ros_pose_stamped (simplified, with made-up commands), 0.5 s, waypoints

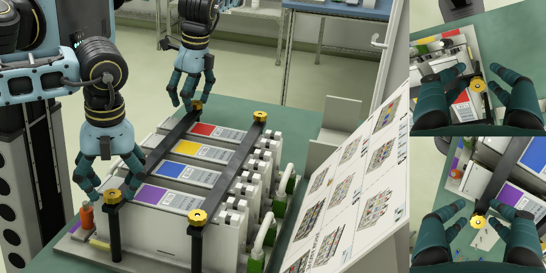R 343 -311 159, -3 7 -100, 89 45 0, 39, tips 19 -28 131, 19 27 131, -19 28 131, -19 -28 131. L 336 58 158, -8 3 -100, 25 97 1, 39, tips 19 28 131, 19 -27 131, -19 -27 131, -19 28 131. Base. Camera 710 -896 636, -29 82 -49, 94 35 3
right_pose: {position: {x: 0.3432, y: -0.3110, z: 0.1587}, orientation: {x: -0.525, y: -0.850, z: -0.023, w: 0.032}}
right_gripper: {position: 0.0387}
right_thumb: {thumb_x: 0.0186, thumb_y: -0.0278, thumb_z: 0.1311}
right_index: {index_x: 0.0186, index_y: 0.0271, index_z: 0.1310}
right_middle: {middle_x: -0.0186, middle_y: 0.0280, middle_z: 0.1310}
right_ring: {ring_x: -0.0186, ring_y: -0.0280, ring_z: 0.1310}
left_pose: {position: {x: 0.3359, y: 0.0580, z: 0.1581}, orientation: {x: -0.124, y: -0.991, z: -0.011, w: 0.041}}
left_gripper: {position: 0.0387}
left_thumb: {thumb_x: 0.0187, thumb_y: 0.0276, thumb_z: 0.1309}
left_index: {index_x: 0.0186, index_y: -0.0273, index_z: 0.1309}
left_middle: {middle_x: -0.0186, middle_y: -0.0275, middle_z: 0.1308}
left_ring: {ring_x: -0.0186, ring_y: 0.0275, ring_z: 0.1308}
base: {forward: 0.0000, left: 0.0000, turn_left: 0.000}

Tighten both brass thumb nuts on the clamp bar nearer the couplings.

right_pose: {position: {x: 0.3338, y: -0.3316, z: 0.1587}, orientation: {x: 0.096, y: -0.994, z: 0.003, w: 0.042}}
right_gripper: {position: 0.0389}
right_thumb: {thumb_x: 0.0184, thumb_y: -0.0278, thumb_z: 0.1315}
right_index: {index_x: 0.0186, index_y: 0.0274, index_z: 0.1311}
right_middle: {middle_x: -0.0186, middle_y: 0.0282, middle_z: 0.1308}
right_ring: {ring_x: -0.0186, ring_y: -0.0284, ring_z: 0.1308}
left_pose: {position: {x: 0.3436, y: 0.0373, z: 0.1601}, orientation: {x: 0.501, y: -0.864, z: 0.017, w: 0.040}}
left_gripper: {position: 0.0386}
left_thumb: {thumb_x: 0.0187, thumb_y: 0.0277, thumb_z: 0.1309}
left_index: {index_x: 0.0186, index_y: -0.0278, index_z: 0.1305}
left_middle: {middle_x: -0.0186, middle_y: -0.0282, middle_z: 0.1309}
left_ring: {ring_x: -0.0186, ring_y: 0.0273, ring_z: 0.1308}
